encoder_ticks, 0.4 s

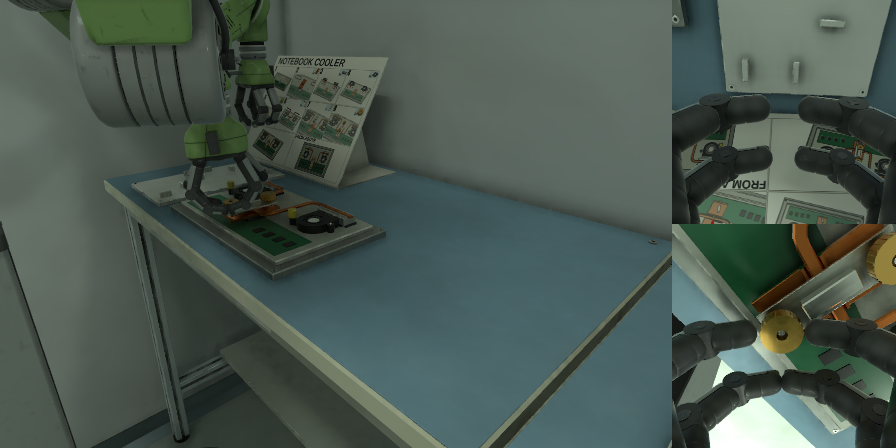R joints -61 -44 57 86 130 126 -133, 226 17 37, 6 -7 -100, 85 -52 9, 27, tips 19 -23 130, 18 20 130, -18 5 131, -18 -9 130. L joints 17 -4 35 84 114 155 8, 463 317 106, 0 0 -100, -2 100 0, 15, tips 18 15 130, 18 -16 131, -18 -15 130, -18 15 130. Torso joints 835. Base. Camera -62 -585 283, 59 70 -39, 76 -65 -1
1357,1553,2693,3029,3531,3484,533,27,19,-23,130,18,20,130,-18,5,131,-18,-9,130,2245,2006,2450,3002,3347,3808,2140,15,18,15,130,18,-16,131,-18,-15,130,-18,15,130,835,0,0,2048

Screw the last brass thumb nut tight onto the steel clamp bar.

1356,1553,2693,3030,3531,3483,535,5,19,-16,130,18,17,130,-18,4,130,-18,-4,130,2245,2005,2451,3002,3346,3808,2139,15,18,15,130,18,-16,131,-18,-15,130,-18,15,130,835,0,0,2048
